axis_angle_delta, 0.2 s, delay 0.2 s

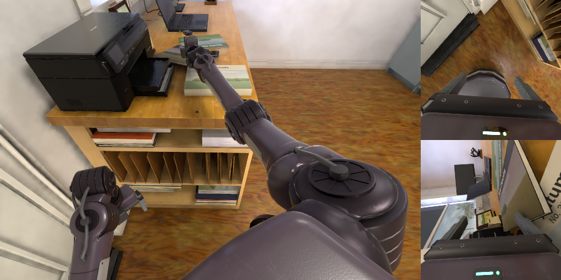R 829 -604 893, 89 -44 -16, -14 7 -99, 109. L 442 -28 653, 0 0 -100, 0 -100 0, 110. Head -44 46. Camera 112 -57 1226, 50 -48 -72, -69 -72 0

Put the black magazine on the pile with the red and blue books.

right position: -4.8 -4.5 -1.2; rotation: 0.41 0.88 0.24 2.3; gripper: 11.0
left position: 0.0 -0.1 0.0; rotation: 0.57 0.82 -0.01 0.1
